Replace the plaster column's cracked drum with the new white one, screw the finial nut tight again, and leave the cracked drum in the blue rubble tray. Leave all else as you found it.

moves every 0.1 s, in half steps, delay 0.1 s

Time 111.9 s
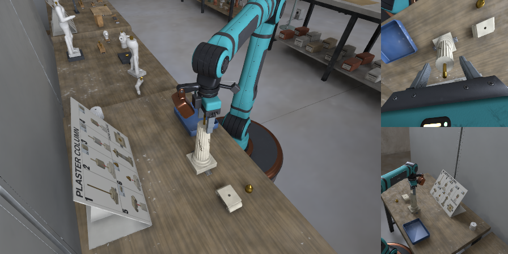C543 R518629389500600500530500405069

R499508502500500500496
R499508502500500500496
R500508500
R499508502
R501508503
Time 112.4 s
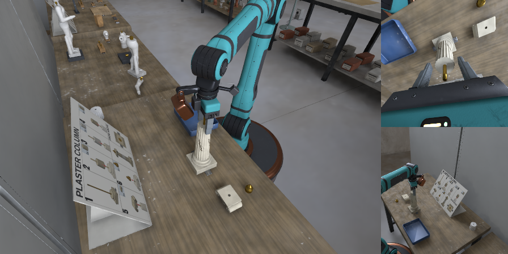C543 R518631389500600500530500405063

R499508502
R500508500500502500500
R500508500
R500508500
hold
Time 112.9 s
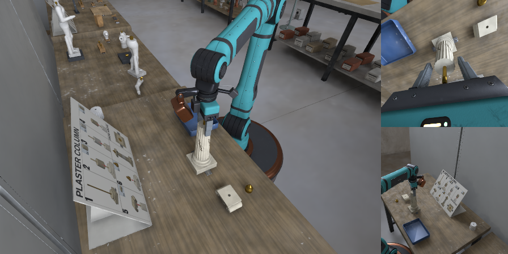C543 R517633389500600500529500404063

hold
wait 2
R502498501500500500496
hold
hold
R501498502500500500496
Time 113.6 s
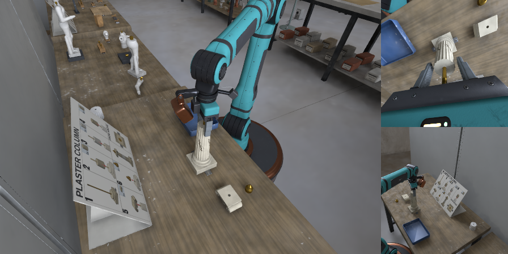C543 R517634389500600500529500404059

hold
R501498502498500499496
hold
R499498502500500500496
hold
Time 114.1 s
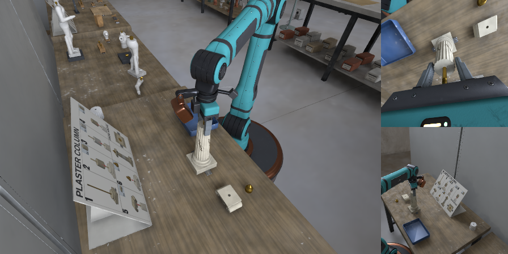C543 R518634389500600499529499404047

R500498500500500500496
R502498501
R502498501499500502496
hold
R501498502500500500500
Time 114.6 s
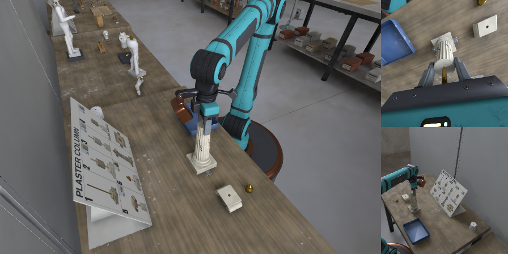C543 R517633389500600500529500404046

hold
hold
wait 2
R502494501
R502490501
R501484502
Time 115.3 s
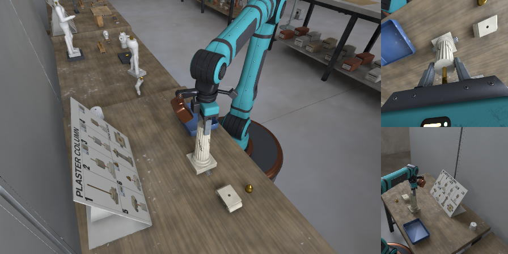C543 R517633389500600500529500404046

R501482502
R501482502
R502482501
R502482501
R502482501
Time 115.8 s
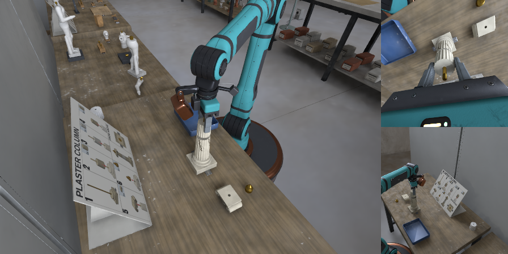C543 R518630389500600500529500404046

R501482502
R501482502
R501482502
R501484502
R501484502
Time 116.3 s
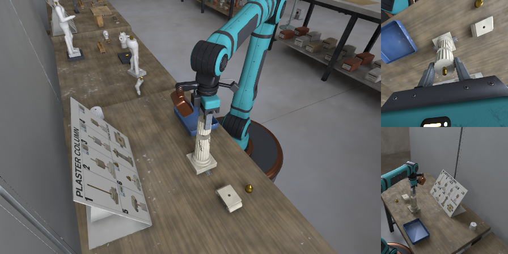C543 R518627389500600500529500404046

R502484501
R502482501
R502482501
R501482502
R501482502
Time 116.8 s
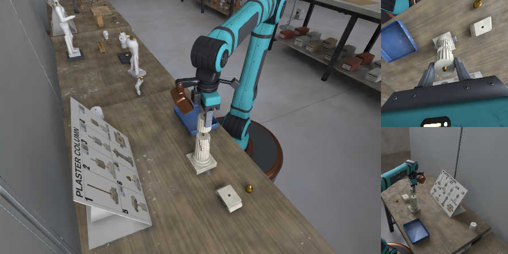C543 R518624389500600500529500404046

R501482502
R501482502
R499484502
R499484502
R502484501
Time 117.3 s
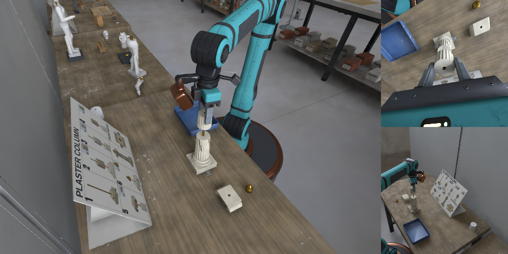C543 R517621389500600500529500404046

R502484501
R502484501
R502482501
R502482501
R501482502
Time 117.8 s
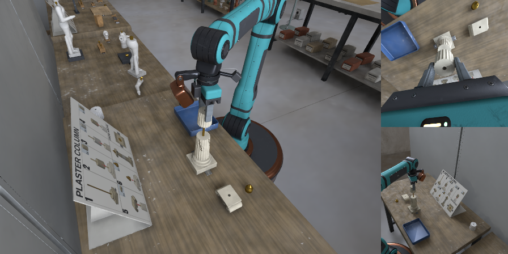C543 R518618389500600500529500404046

R501482502
R501484502
R501484502
R501484502
R501482502
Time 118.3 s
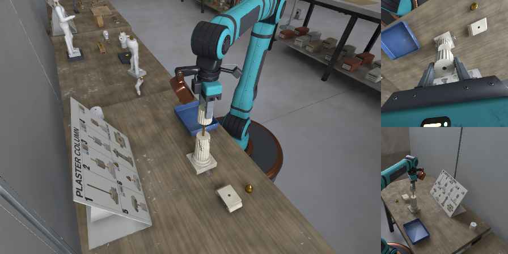C543 R518615389500600500529500404046

R499482502
R501482502
R501484502
R502484501
R502484501
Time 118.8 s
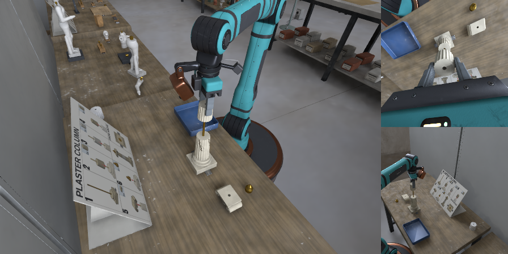C543 R517612389500600500529500404046

R502482501
R501482502
R501482502
R501484502
R501484502
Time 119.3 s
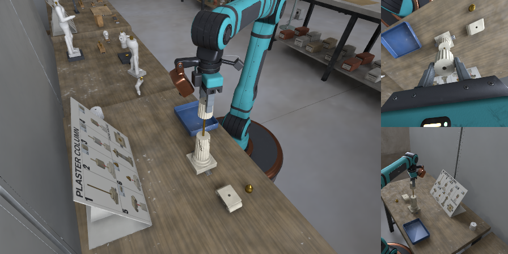C543 R518609389500600500529500404046

R501484502
R501484502
R501484502
hold
hold
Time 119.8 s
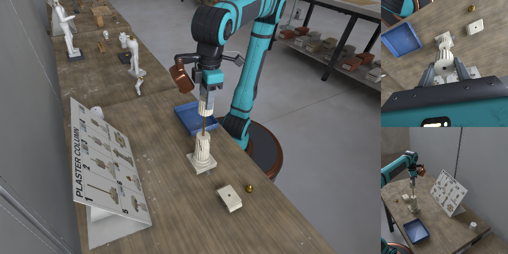C543 R518606389500600500529500404046

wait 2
R500494500
R500492500
R501490498
R502488492
R504486478
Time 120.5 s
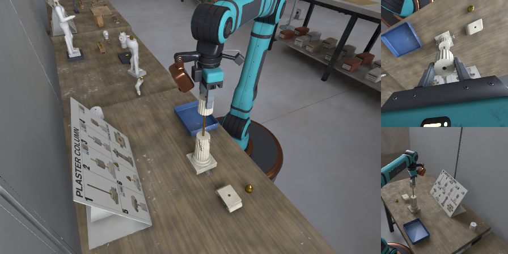C543 R517605389500600500529500404046

R503486461
R505488441
R504492426
R508498412
R508502404
